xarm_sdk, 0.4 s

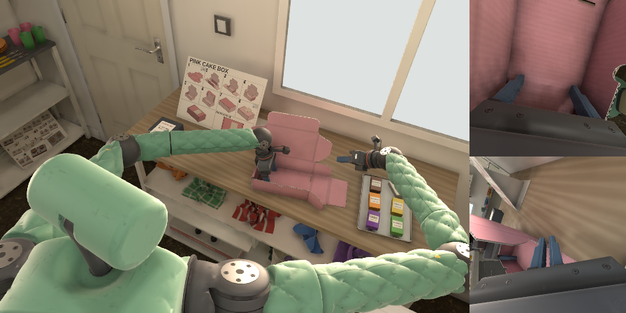R 827 -593 94, 48 66 -57, 36 -74 -57, 8. L 775 -319 17, -5 -26 -97, -98 18 0, 90. Base. Camera -230 -281 1136, 70 8 -71, 10 -99 -1
right.set_servo_cartesian([826.8, -593.1, 93.8, -135.2, -36.6, -5.1])
right.set_gripper_position(60)
left.set_servo_cartesian([774.9, -319.3, 16.8, -180.0, -15.2, -100.5])
left.set_gripper_position(694)
base.move(0.0, 0.0, 0.0)

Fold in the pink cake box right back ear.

right.set_servo_cartesian([831.4, -583.7, 63.1, -131.2, -25.7, -23.9])
right.set_gripper_position(36)
left.set_servo_cartesian([774.5, -318.5, 5.3, -180.2, -15.0, -100.4])
left.set_gripper_position(699)
